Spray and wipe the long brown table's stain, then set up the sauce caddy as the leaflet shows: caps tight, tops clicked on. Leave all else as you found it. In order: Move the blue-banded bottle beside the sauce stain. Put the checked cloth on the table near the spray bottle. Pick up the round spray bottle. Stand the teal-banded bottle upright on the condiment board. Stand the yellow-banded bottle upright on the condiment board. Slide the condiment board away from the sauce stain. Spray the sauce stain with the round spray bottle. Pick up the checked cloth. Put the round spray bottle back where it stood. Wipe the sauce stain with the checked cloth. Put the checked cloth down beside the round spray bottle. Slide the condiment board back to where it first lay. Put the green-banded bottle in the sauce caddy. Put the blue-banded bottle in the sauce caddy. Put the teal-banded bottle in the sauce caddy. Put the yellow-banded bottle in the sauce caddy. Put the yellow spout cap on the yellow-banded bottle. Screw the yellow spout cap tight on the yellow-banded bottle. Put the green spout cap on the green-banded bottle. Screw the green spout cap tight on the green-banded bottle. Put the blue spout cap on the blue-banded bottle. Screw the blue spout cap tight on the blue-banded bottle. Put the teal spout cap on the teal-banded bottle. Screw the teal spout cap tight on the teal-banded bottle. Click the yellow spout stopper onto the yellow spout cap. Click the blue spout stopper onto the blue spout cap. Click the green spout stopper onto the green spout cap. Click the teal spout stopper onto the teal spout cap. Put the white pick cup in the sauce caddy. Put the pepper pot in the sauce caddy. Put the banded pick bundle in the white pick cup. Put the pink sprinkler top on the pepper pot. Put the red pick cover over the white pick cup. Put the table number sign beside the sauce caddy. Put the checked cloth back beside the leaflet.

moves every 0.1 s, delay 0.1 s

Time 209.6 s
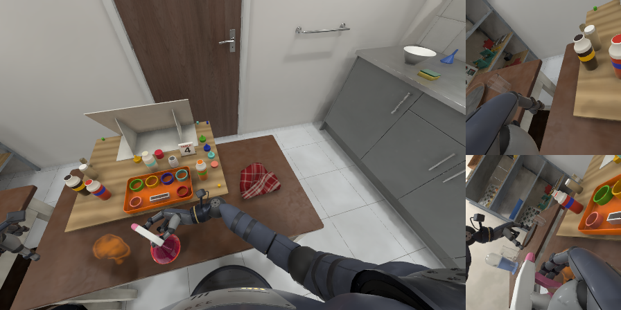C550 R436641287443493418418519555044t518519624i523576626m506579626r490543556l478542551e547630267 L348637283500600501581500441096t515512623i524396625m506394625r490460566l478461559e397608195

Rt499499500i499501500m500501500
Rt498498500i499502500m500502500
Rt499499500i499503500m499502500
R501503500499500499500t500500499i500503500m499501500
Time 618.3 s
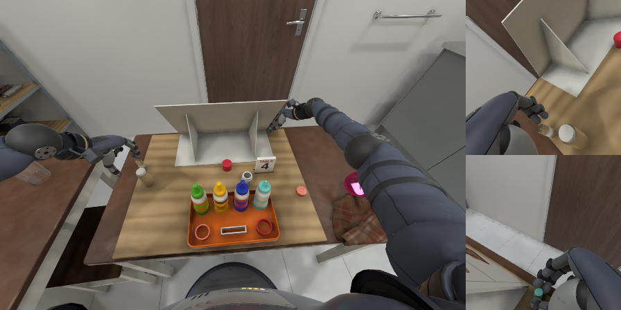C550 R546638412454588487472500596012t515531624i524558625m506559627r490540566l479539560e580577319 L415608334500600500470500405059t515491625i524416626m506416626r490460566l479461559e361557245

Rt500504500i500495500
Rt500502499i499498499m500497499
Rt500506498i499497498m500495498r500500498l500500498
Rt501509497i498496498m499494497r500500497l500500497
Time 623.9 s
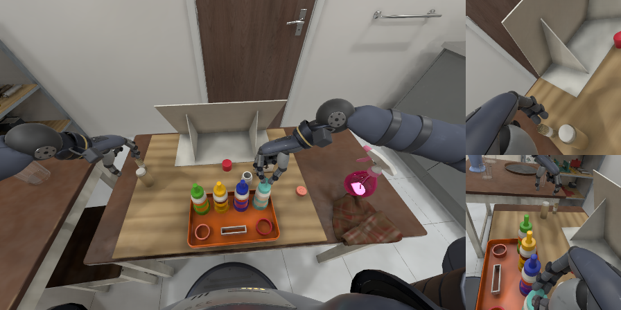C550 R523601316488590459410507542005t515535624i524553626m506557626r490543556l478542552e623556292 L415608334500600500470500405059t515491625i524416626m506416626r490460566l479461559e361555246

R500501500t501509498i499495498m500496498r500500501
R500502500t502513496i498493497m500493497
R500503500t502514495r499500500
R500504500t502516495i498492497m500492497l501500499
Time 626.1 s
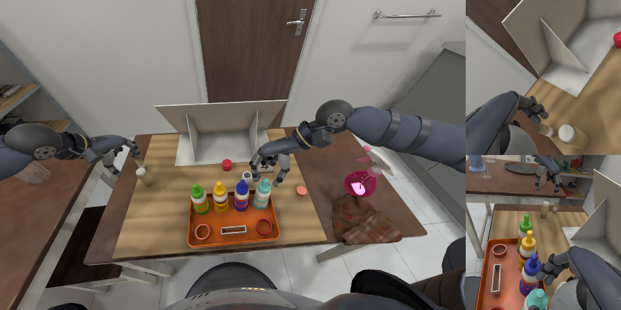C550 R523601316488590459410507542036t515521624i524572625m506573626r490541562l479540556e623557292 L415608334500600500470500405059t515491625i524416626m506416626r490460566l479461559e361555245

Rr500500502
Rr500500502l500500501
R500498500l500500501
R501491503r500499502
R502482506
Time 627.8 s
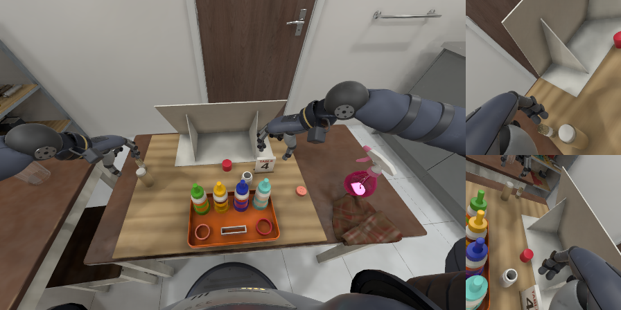C550 R530596337499600498417501555057t515511624i524583625m506583626r490540566l478540559e623551291 L415608334500600500470500405059t515491625i524416626m506416626r490460566l479461559e361555246

hold
hold
R501498500 L500498500
R501493500e500493499 L500493500e500494499
R500486500e500485500 L500486500e499485499
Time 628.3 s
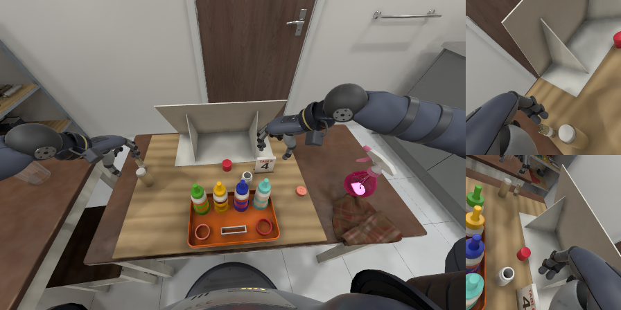C550 R530596338500600500417500556058t515510624i524583625m506583626r490540566l478540559e623552291 L415608334500600500470500405059t515491625i524416626m506416626r490460566l479461559e361555246

R499479499e500479500 L500479499e500480500
R500475499e500479500 L500475500e500481499
R500475500e500478500 L500475500e500479500
R500478500e500478500 L500478500e500477500
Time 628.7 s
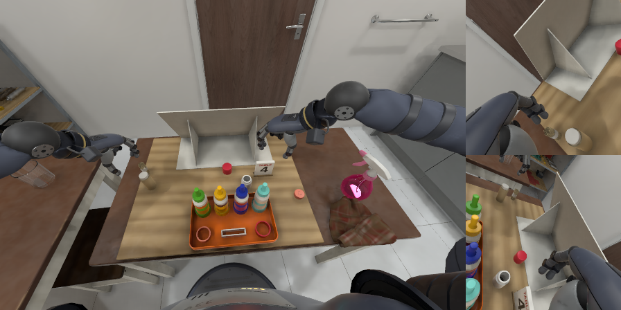C550 R530595337500600500417500556058t515510624i524583625m506583626r490540566l478540559e623551291 L415606334500600500470500405059t515491625i524416626m506416626r490460566l479461559e361555245

R500478500e500477500 L500478500e500477500
R500477500e500477500 L500478500e500477500
R500476500e500477500 L500476500e500477500
R500477500e500477500 L500477500e500477500
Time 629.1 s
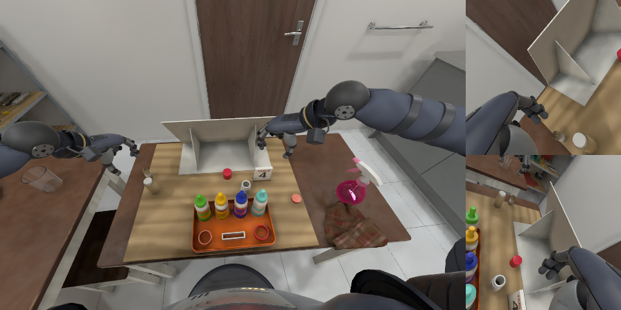C550 R530595338500600500417500556058t515510624i524583625m506583626r490540566l478540559e623551291 L415607334500600500470500405059t515491625i524416626m506416626r490460566l479461559e361556245

R500478500e500477500 L500478500e500477500
R500481500e500478499 L500481500e500478500
R500487500e500483499 L500487500e500482500
L500495499
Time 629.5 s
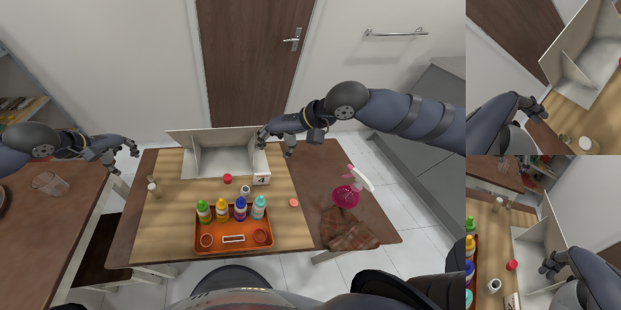C550 R530596338500600500417500556058t515510624i524583625m506583626r490540566l478540559e623551291 L415607334500600500470500405059t515491625i524416626m506416626r490460566l479461559e361556245

R500499500
L500499500
hold
hold
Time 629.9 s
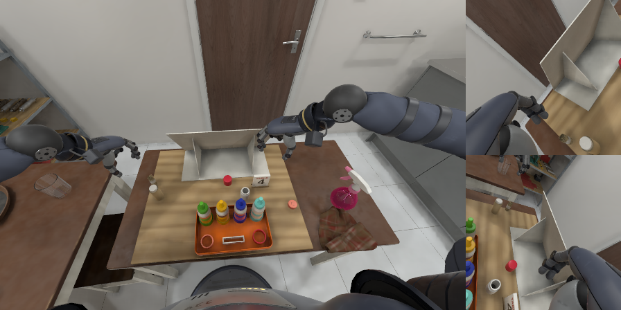C550 R530597338500600500417500556058t515510624i524583625m506583626r490540566l478540559e623552291 L415608334500600500470500405059t515491625i524416626m506416626r490460566l479461559e361556245

B499500500
B490500500
B476500500
B462500500
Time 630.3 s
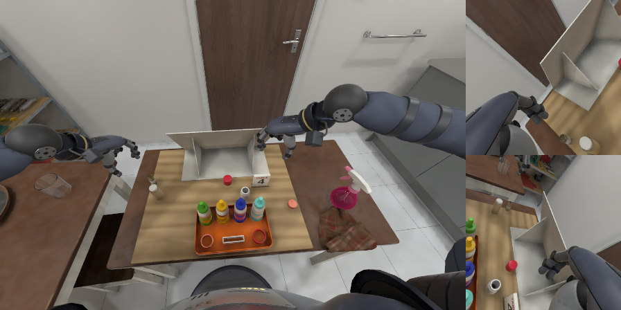C550 R530597337500600499417500556058t515510624i524583625m506583626r490540566l478540559e623552290 L415608334500600500470500405059t515491625i524416626m506416626r490460566l479461559e361556244

B457500500
L501497495 B461500500
B474500499
hold
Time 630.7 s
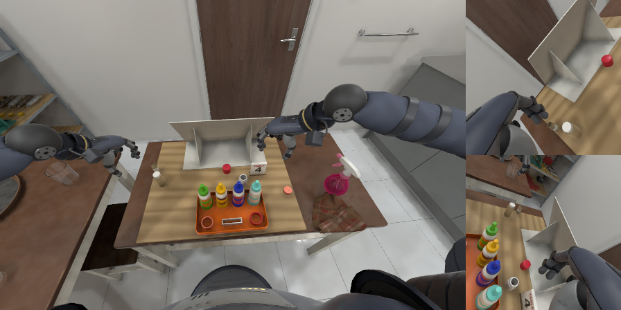C550 R530596338500600500417500556058t515510624i524583625m506583626r490540566l478540559e623552293 L415607335500600501470500405059t515491625i524416626m506416626r490460566l479461559e361556248

hold
hold
hold
hold
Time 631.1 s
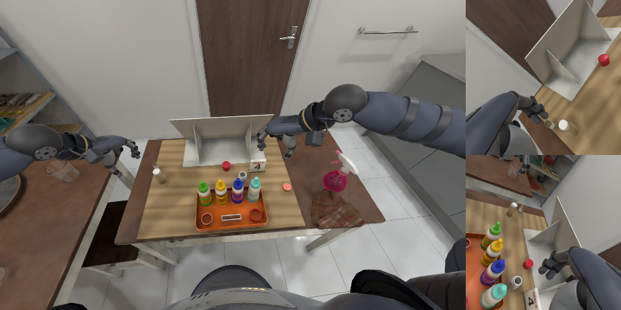C550 R530597337500600499417500556058t515510624i524583625m506583626r490540566l478540559e623552290 L415609334500600500470499405059t515491625i524416626m506416626r490460566l479461559e361556244

hold
hold
hold
R495507506500497500500
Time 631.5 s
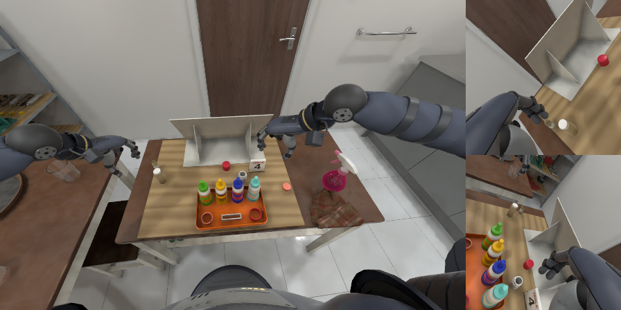C550 R530597338500600500417500556058t515510624i524583625m506583626r490540566l478540559e623552292 L415608334500600500470500405059t515491625i524416626m506416626r490460566l479461559e361556246

R489514510500493500500
R486528514500491500500
R484541516500491500500
R484548517500491500500
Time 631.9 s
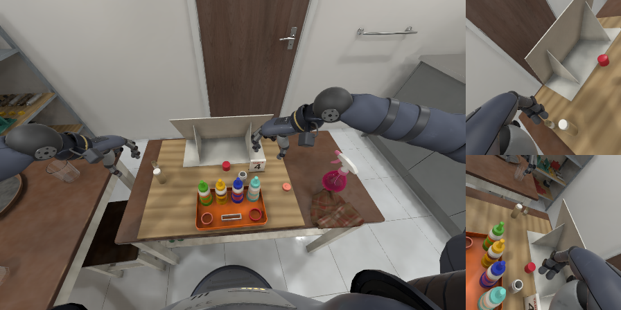C550 R526603342500600500413500548058t515510624i524583625m506583626r490540566l478540559e620555296 L415608334500600500470500405059t515491625i524416626m506416626r490460566l479461559e361556246

R484548517501490500500
R485547516501490500500e480519517
R485547515500490500500e478518517
R484547516500491500500
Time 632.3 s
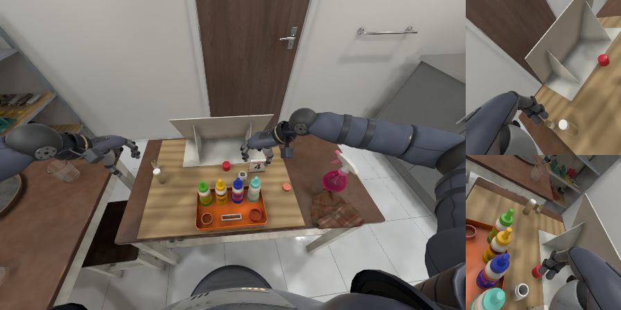C550 R519624348500600499406500535058t515510624i524583625m506583626r490540566l478540559e611564304 L415608334500600500470500405059t515491625i524416626m506416626r490460566l479461559e361556245

R484548516501491500500
R484547516501490501500
R486544515501491501500
R491527509501495500500
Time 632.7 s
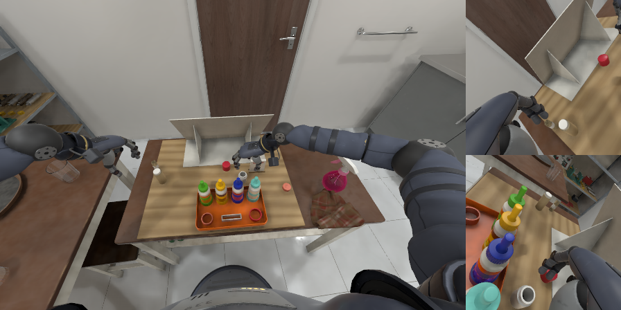C550 R514642354501600499403501523058t515510624i524583625m506583626r490540566l478540559e600574310 L415608334500600500470500405059t515491625i524416626m506416626r490460566l479461559e361556245

R497509503501498500500
hold
hold
hold
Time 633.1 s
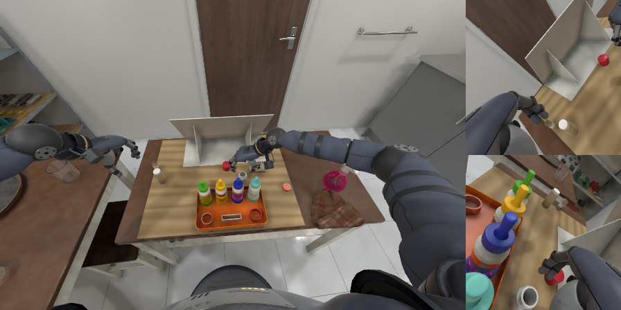C550 R510651358500600500401500516058t515510624i524583625m506583626r490540566l478540559e595579311 L415608334500600500470500405059t515491625i524416626m506416626r490460566l479461559e361556245

hold
R500512501
R501524501
R501529500e491514499
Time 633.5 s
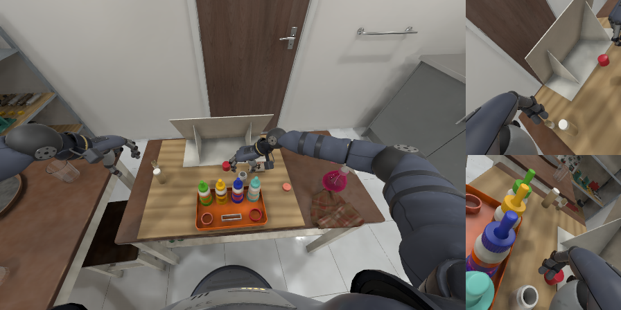C550 R510653358500600500401500516058t515510624i524583625m506583626r490540566l478540559e594580311 L415608334500600500470500405059t515491625i524416626m506416626r490460566l479461559e361556245

R500526500e491511500
R500516500
R500506500
hold
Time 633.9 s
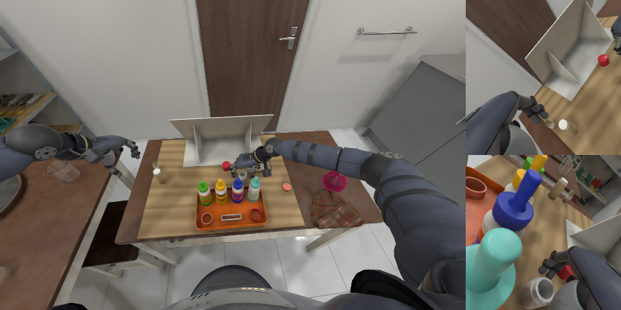C550 R511663358500600500401500516058t515510624i524583625m506583626r490540566l478540559e591585311 L415608334500600500470500405059t515491625i524416626m506416626r490460566l479461559e361556245

Rt500506500i500496500m500496500
Ri500495500m500495500
Rt500506500i500495500m500495500
R500499500t500504500i500495500m500494500
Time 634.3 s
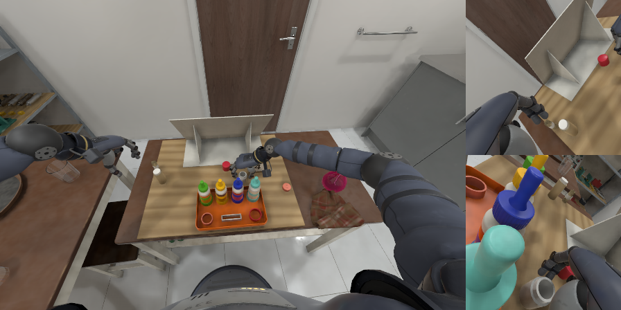C550 R510664358500600500401500516049t515515624i524579625m506579626r490540566l478540559e591585311 L415608334500600500470500405059t515491625i524416626m506416626r490460566l479461559e361556245

Rt500504500i500495500m500494500
Ri500495500m500494500
Rt500504500i500495500m500494500
Rt500504500i500495500m500494500
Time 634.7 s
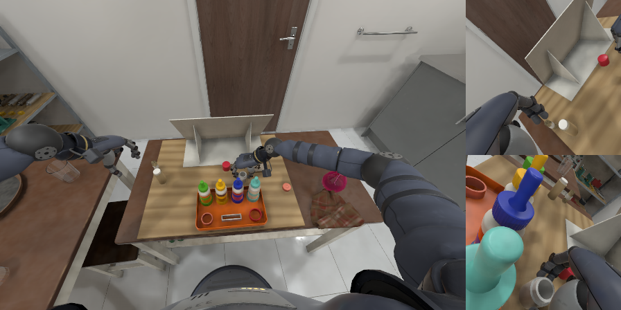C550 R510663358500600500401500516039t515519624i524573625m506572626r490540566l478540559e591585311 L415608334500600500470500405059t515491625i524416626m506416626r490460566l479461559e361556246

Rt500504500i500495500m500494500
Rt500501500i500499500m500499499
Rt501509498i499497499m500496498r500500499l501500499
Rt502518496i499493498m500493497r500500497l501500498
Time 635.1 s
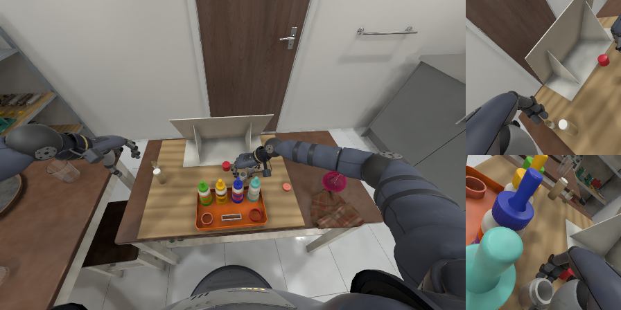C550 R510663358500600500401500516035t515520625i524570626m506569626r490540566l478540559e591585311 L415608334500600500470500405059t515491625i524416626m506416626r490460566l479461559e361556246

Rt502522494i499490497m500490496l501500497
Rr500500497
Rt501521495i499489498m500489497r500500497l500500498
Rr500500497l500500498
Rr500500497l500500498
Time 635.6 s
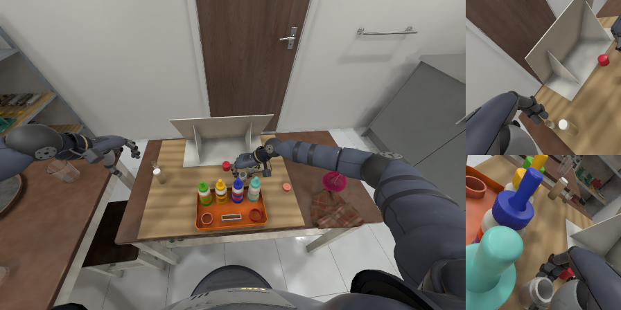C550 R511663358500600500401500517032t515523624i524570625m506568625r490540562l479540556e591585311 L415608334500600500470500405059t515491625i524416626m506416626r490460566l479461559e361556245

hold
Rm499489496r500501497l500501498
R500497500
R500481500
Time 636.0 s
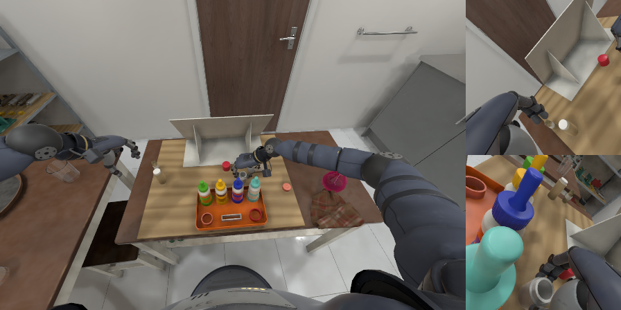C550 R510663358500600500401500516031t515522624i524570626m506568626r490540558l479540553e591585311 L415608334500600500470500405059t515491625i524416626m506416626r490460566l479461559e361556245

R501463500r499501499l500501498
R501454501
R500453500e510475504
R500453500r500501499
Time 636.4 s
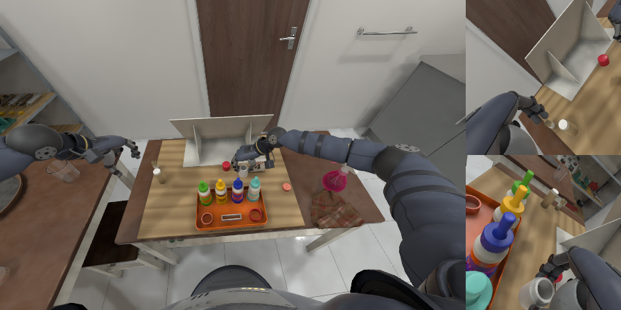C550 R511648358500600500401500517031t515522624i524570626m506568626r490541557l478541551e595579311 L415608334500600500470500405059t515491625i524416626m506416626r490460566l479461559e361556246

R500454499
R501454498
R502456492499499500500
R505463478499497500500e515481494
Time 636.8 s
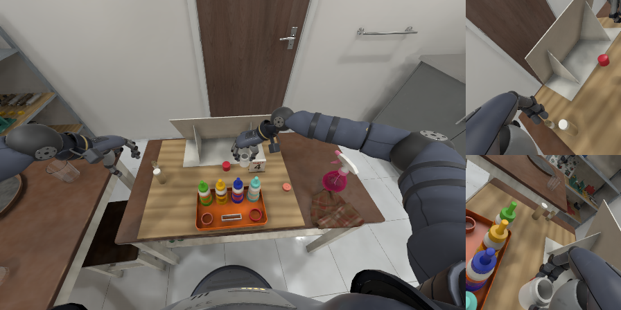C550 R511631358500600500401500516031t515522624i524570626m506568626r490542556l478542551e599569312 L415608334500600500470500405059t515491625i524416626m506416626r490460566l479461559e361556245

R509473463500494500500e521483488
R512483453500493500500
R513491448499492500500
R514494446499492500500
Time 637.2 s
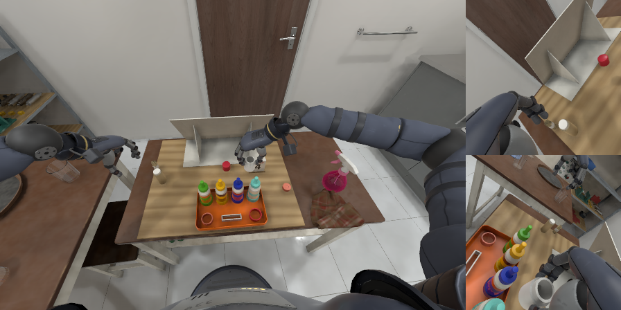C550 R515618341500600500400500508031t515522624i524570626m506568626r490542556l478542551e608562307 L415608334500600500470500405059t515491625i524416626m506416626r490460566l479461559e361556246

R513496447499492500500
R512504452499493500500e518498480
R510515460499494500500e513500484
R506524476500496500500e507507490
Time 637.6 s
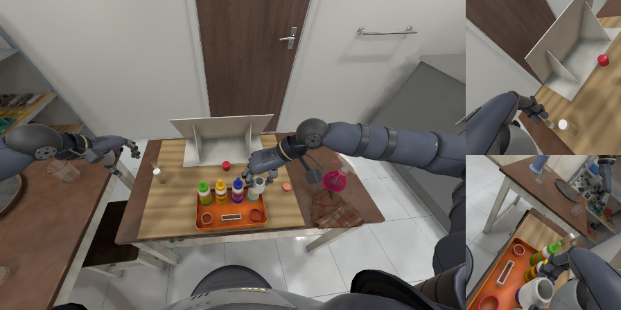C550 R520617322500600500400500498031t515522624i524570626m506568626r490542556l478542551e618561298 L415608334500600500470500405059t515491625i524416626m506416626r490460566l479461559e361556246

R503531489
R501533497499499500500
R500533500
R500532499
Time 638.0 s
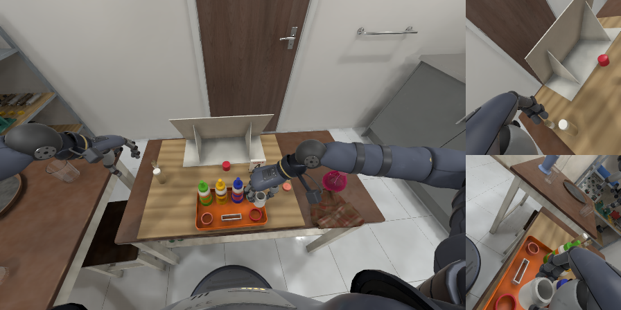C550 R521630315500600500400500494031t515522624i524570626m506568626r490542556l478542551e619565295 L415608334500600500470500405059t515491625i524416626m506416626r490460566l479461559e361556245

R500532499
R500532500
R500532500
R500532500e493511503
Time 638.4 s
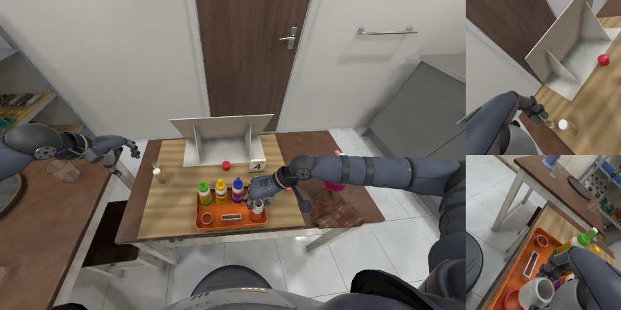C550 R521644315500600499400500494031t515522624i524570626m506568626r490542556l478542551e617571295 L415608334500600500470500405059t515491625i524416626m506416626r490460566l479461559e361556246

R500530500
R500518500
hold
R500500500
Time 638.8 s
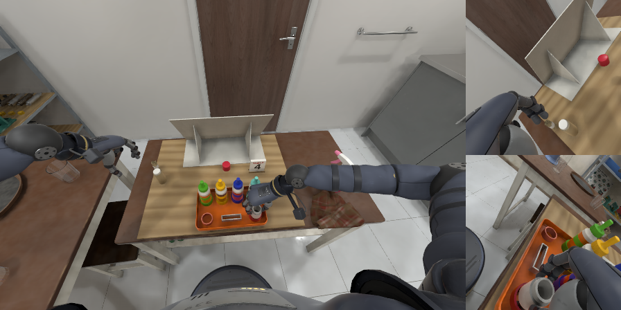C550 R521655315500600499400500494031t515522624i524570626m506568626r490542556l478542551e615576296 L415608334500600500470500405059t515491625i524416626m506416626r490460566l479461559e361556245

hold
hold
R499501501501500501500
R498503502502500503500
R499504501
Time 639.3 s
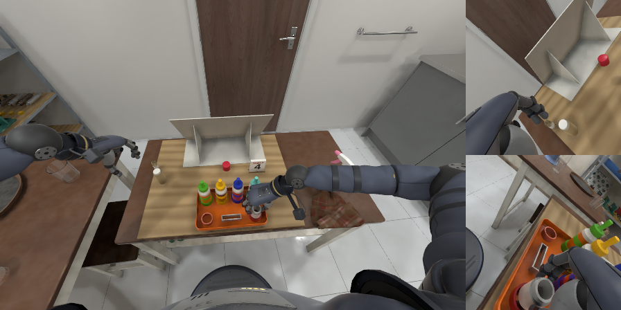C550 R521655316499600500400499494031t515522624i524570626m506568626r490542556l478542551e615576296 L415608334500600500470500405059t515491625i524416626m506416626r490460566l479461559e361556245

R500505500
R500506500
R500506500
R500507500
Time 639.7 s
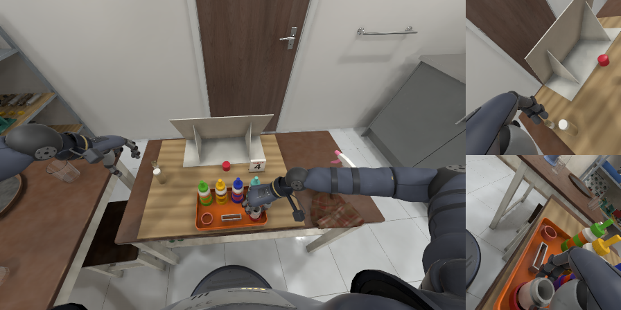C550 R521657316497600501400497494031t515522624i524569625m506567625r490542556l478542551e614578296 L415608334500600500470500405059t515491625i524416626m506416626r490460566l479461559e361556246

R500499500i498490497m500491497r500501499
hold
hold
hold
